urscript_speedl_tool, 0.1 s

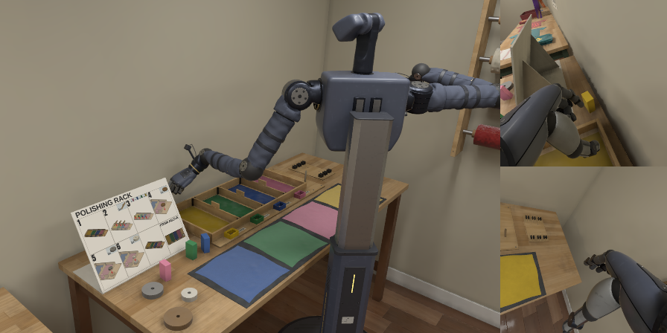R 712 512 2003, 0 100 0, -6 0 100, 96, tips 15 -12 123, 21 106 124, 4 106 125, -13 107 122, -28 104 102. L -312 871 1810, -35 90 25, 64 4 76, 44, tips 15 -6 124, 15 -87 126, 6 -43 74, -10 -40 66, -22 -39 59. Base. Camera 1009, 1 38 93, 100 -4 0

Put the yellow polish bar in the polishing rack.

speedl(in_tool([0.000, 0.000, 0.000, 0.00, 0.00, 0.00]), a=5) # right
rq_move(0) # right
set_thumb([0.000, 0.000, 0.000]) # right
set_index([0.000, 0.000, 0.000]) # right
set_middle([0.000, 0.000, 0.000]) # right
set_ring([0.000, 0.000, 0.000]) # right
set_little([0.000, 0.000, 0.000]) # right
speedl(in_tool([0.010, -0.194, 0.101, 0.05, 0.13, -0.57]), a=5) # left
rq_move(138) # left
set_thumb([0.000, 0.000, 0.000]) # left
set_index([0.000, 0.000, 0.000]) # left
set_middle([0.000, 0.000, 0.000]) # left
set_ring([0.000, 0.000, 0.000]) # left
set_little([0.000, 0.000, 0.000]) # left
set_base([0.000, 0.000, 0.00])
